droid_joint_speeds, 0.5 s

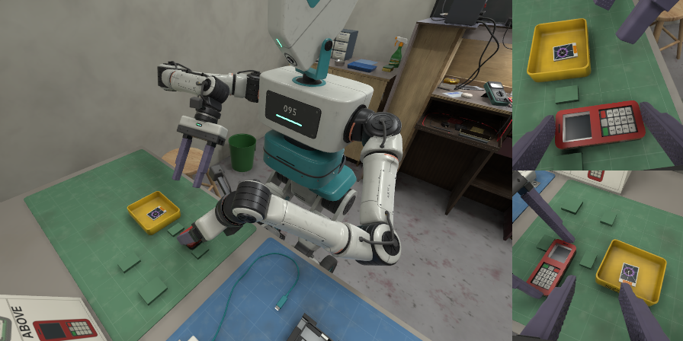R joints 98 42 -82 129 66 -82 -110, 476 -81 102, 60 21 -77, 33 -94 0, 58. L joints 60 28 -45 93 -94 85 -34, 509 22 28, 5 -64 -77, -100 -7 0, 113. Torso joints 203. Base. Camera 726 409 538, -58 -54 -61, -70 71 4

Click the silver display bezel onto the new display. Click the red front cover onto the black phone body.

[0.00, 0.00, 0.00, 0.00, 0.00, 0.00, 0.00, 0.55, -0.02, 0.01, -0.01, 0.01, -0.02, -0.02, 0.01, 0.20, 0.000, 0.000, 0.000, 0.000]
